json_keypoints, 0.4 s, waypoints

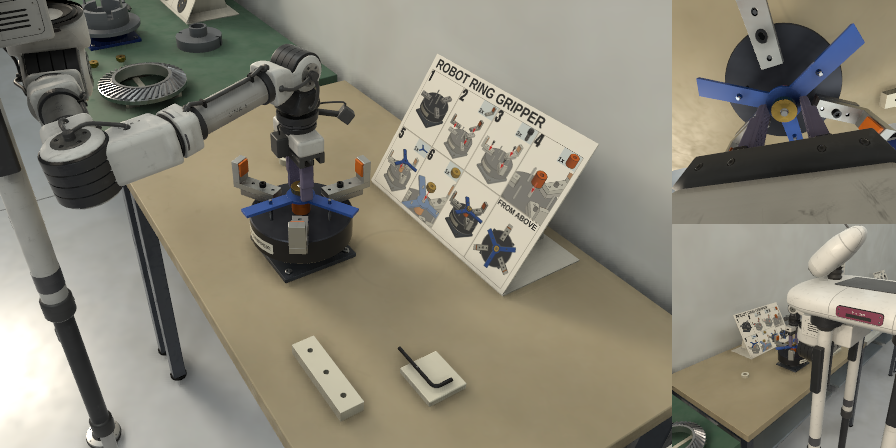R 552 -301 141, 0 -1 -100, -7 -100 1, 44. Base. Camera 102 -1162 796, 41 68 -61, 86 -52 1
{"arm": {"points": [552.0, -299.8, 261.5, 554.4, -269.3, 141.1, 549.8, -332.9, 141.8]}, "base": [0.0, 0.0, 0.000]}

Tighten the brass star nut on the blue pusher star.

{"arm": {"points": [551.3, -300.8, 260.7, 551.2, -291.7, 140.6, 552.4, -311.9, 140.7]}, "base": [0.1, 0.3, 0.000]}
